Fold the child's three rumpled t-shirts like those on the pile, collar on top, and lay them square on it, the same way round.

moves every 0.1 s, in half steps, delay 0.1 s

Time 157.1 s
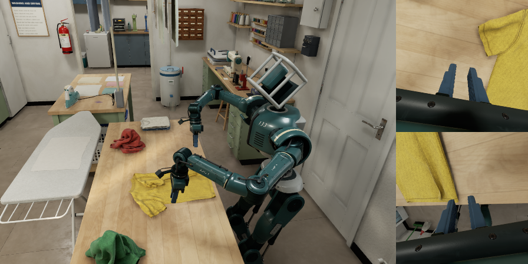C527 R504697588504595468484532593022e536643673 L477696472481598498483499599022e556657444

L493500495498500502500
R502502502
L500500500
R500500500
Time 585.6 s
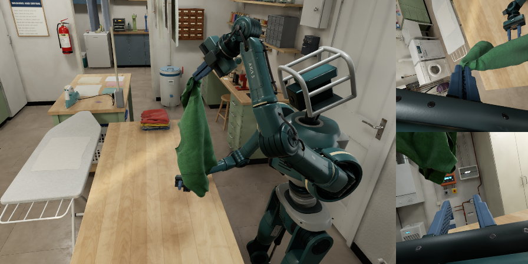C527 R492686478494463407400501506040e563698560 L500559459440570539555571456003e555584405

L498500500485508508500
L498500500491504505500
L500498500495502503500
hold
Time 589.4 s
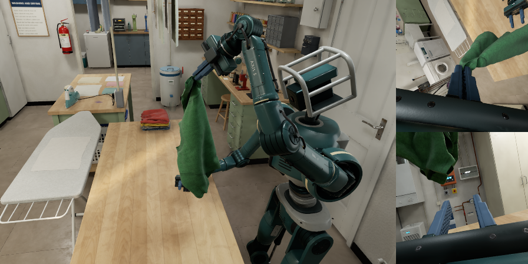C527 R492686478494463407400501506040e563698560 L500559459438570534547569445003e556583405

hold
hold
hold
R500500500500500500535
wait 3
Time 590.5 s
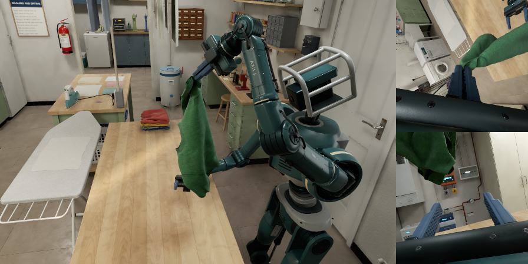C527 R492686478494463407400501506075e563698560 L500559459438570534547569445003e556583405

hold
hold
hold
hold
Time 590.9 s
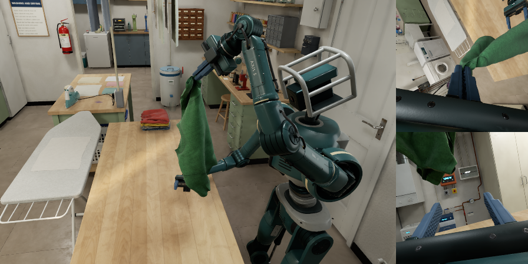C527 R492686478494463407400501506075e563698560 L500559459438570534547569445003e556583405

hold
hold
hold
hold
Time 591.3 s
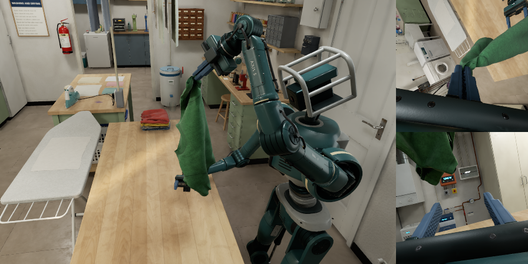C527 R492686478494463407400501506075e563698560 L500559459438570534547569445003e556583405

hold
hold
hold
hold
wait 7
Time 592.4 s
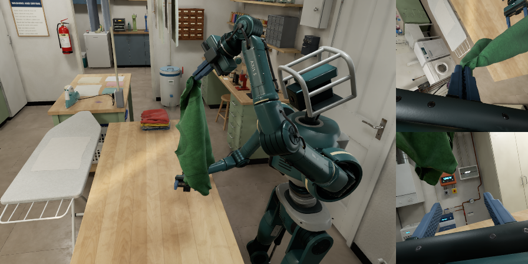C527 R492686478494463407400501506075e563698560 L500559459438570534547569445003e556583405

hold
hold
hold
hold
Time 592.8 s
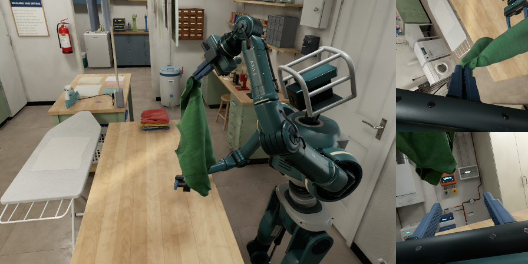C527 R492686478494463407400501506075e563698560 L500559459438570534547569445003e556583405

hold
hold
hold
hold
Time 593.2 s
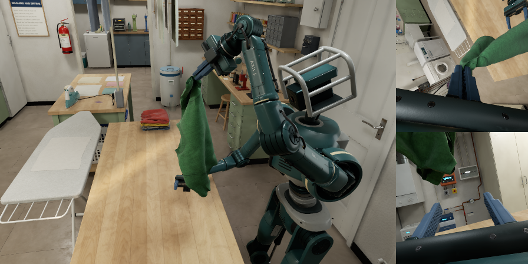C527 R492686478494463407400501506075e563698560 L500559459438570534547569445003e556583405

hold
hold
hold
hold
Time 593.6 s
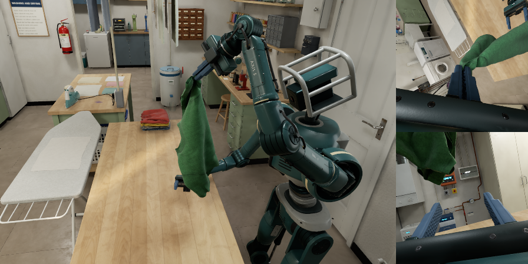C527 R492686478494463407400501506075e563698560 L500559459438570534547569445003e556583405

hold
hold
hold
hold
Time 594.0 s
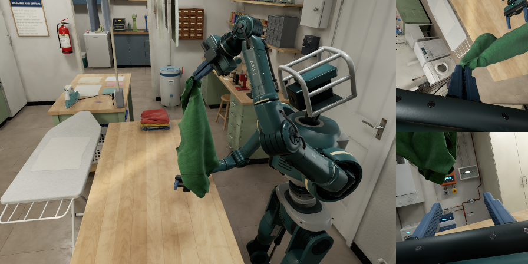C527 R492686478494463407400501506075e563698560 L500559459438570534547569445003e556583405

hold
hold
hold
hold
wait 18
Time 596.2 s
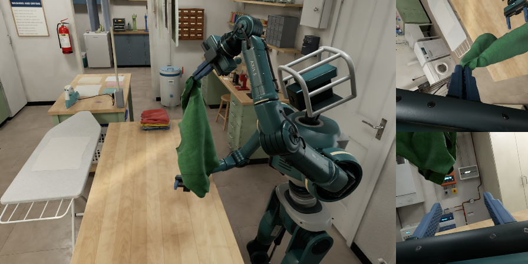C527 R492686478494463407400501506075e563698560 L500559459438570534547569445003e556583405

hold
hold
hold
hold
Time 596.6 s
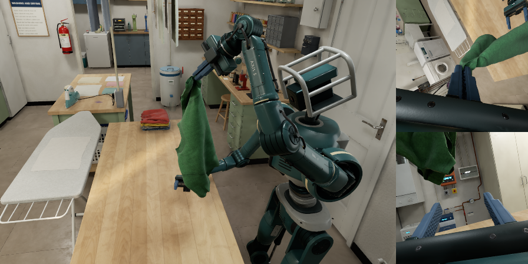C527 R492686478494463407400501506075e563698560 L500559459438570534547569445003e556583405

hold
hold
hold
hold
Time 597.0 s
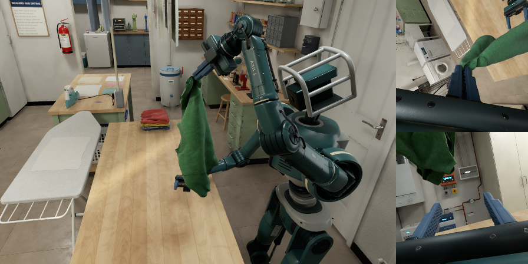C527 R492686478494463407400501506075e563698560 L500559459438570534547569445003e556583405

hold
hold
hold
hold
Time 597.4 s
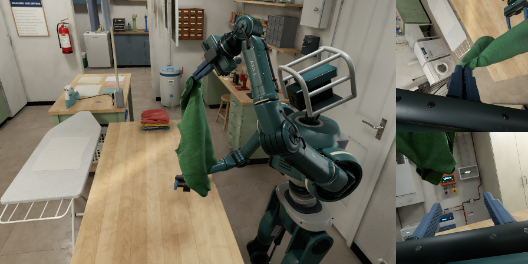C527 R492686478494463407400501506075e563698560 L500559459438570534547569445003e556583405

hold
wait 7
L500500500498502500500
R500500502500498500500
R500498502502496500500 L500500500498504502500
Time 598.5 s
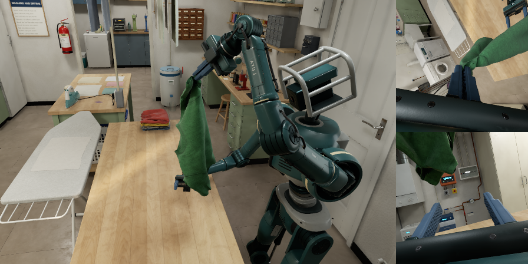C527 R492686478494463407400501506075e563698560 L500559459438571534547568444003e556583405

R499496504502496500500 L500500500495506503500
R501494504502494500500 L498500500493508505500
R503494507504492501500 L500498500493508505500
R503494507504492501500 L500498500491508505500
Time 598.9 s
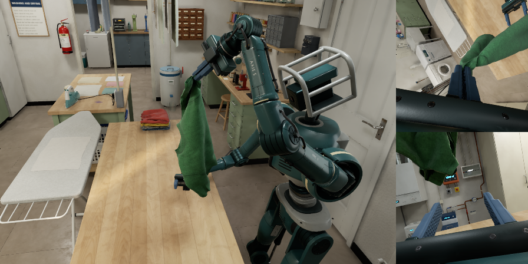C527 R492685479498464407400501502075e561697561 L500559459438570534543567439003e556583405

R503494507504492501500 L500500500491510505500
R503494505502492500500 L500500502491510505500
R501492504502492500500 L500500500493510505500
R501494506504492501500 L500500500493508505500
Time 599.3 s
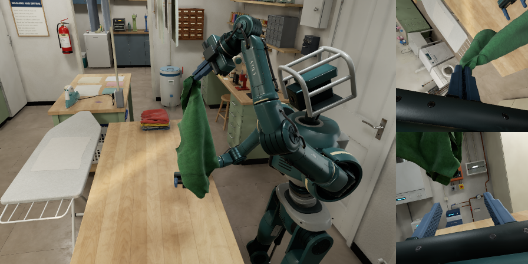C527 R492684480504466406400500496075e559695562 L500559460438571534536564432003e556583406

R501494508504492501500 L500498500493508505500
R499494508504492501500 L500498502491510505500
R501494508504492501500 L500498502491510505500
R501494506504492501500 L498500500491510505500
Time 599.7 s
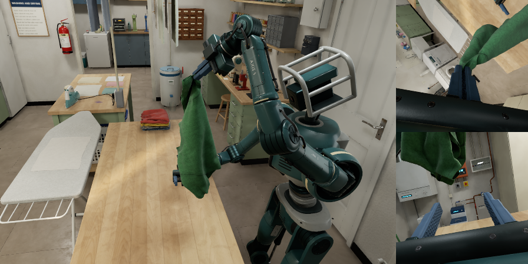C527 R492682482510469405401500490075e556693563 L500558460438571534529561427003e556583406

R503492507502492500500 L498500500493508505500
R501492506502492500500 L500500500493508503500
R501492506504492501500 L500500500491510505500
R501494506504492501500 L500500500491510505500
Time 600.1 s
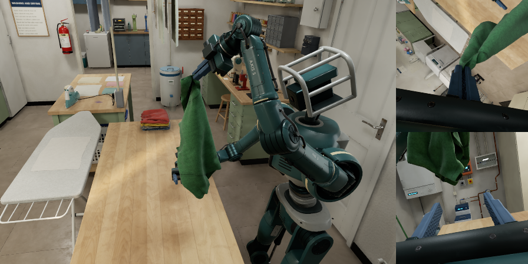C527 R493681483515471405401500484075e554692564 L500558460438571534522558421003e556583406

R501496506504492501500 L500500500493510505500
R501494506502490500500 L500500498493510505500
R501492506502492500500 L500500498491510505500
R501492506504492499500 L500500500491508505500
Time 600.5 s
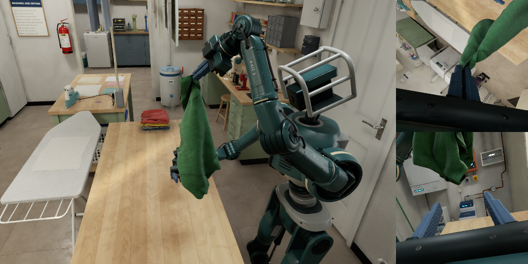C527 R493679485522474406403500478075e551689565 L500559460438570535514553417003e556583406

R501494508504492501500 L502500502491508505500
R501494506504492501500 L500500500493510505500e505496497
R503496505504492501500e487486506 L500500498493510505500
R501496504502492500500 L500500498493508503500
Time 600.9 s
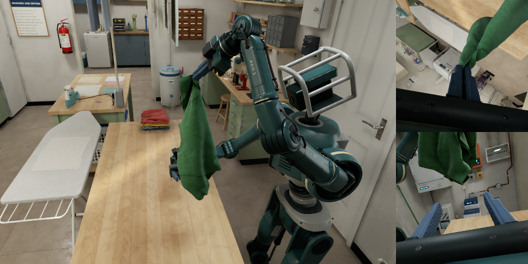C527 R493678486527476407404501472075e548687565 L500559460438571535507549413003e556583406

R499496506502494500500 L500500502493506503500
L500500502496504501500
R500498502 L500500500
L500500498
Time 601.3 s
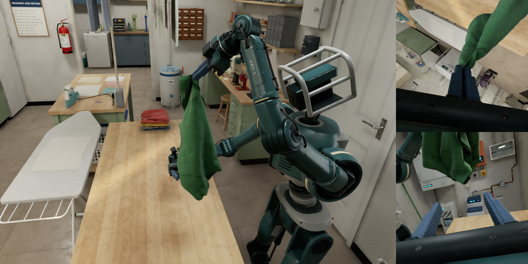C527 R493677487530478407405501469075e546685565 L500559460438571534503545411003e556582405

hold
hold
hold
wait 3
R499498496500498500487
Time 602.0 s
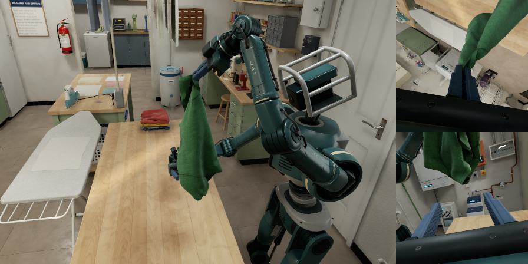C527 R493677487530478407405501469075e546685565 L500559459438571534503545411003e556582405

R498496488500494500500
R497490477498490500500
R497484467496488499500
R499480453496484497500
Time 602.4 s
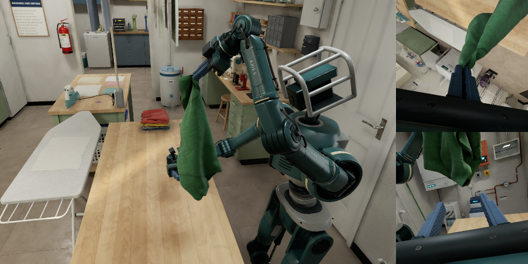C527 R493676484535477409407501464062e544684562 L500559459438571534503545411003e556582405

R501476439496480497500
R508474434496482499500
R514478437496488499500
R516482450e494500477
